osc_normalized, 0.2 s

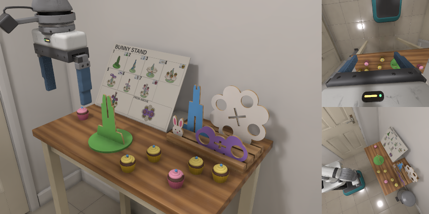R 413 -213 339, 0 0 -100, 0 100 0, 110. Base. Camera 113 -697 553, 71 57 -42, 62 -78 0

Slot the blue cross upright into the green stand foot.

[0.000, 0.000, 0.000, 0.000, 0.000, 0.000, -1.00, 0.134, -0.008, -0.049]
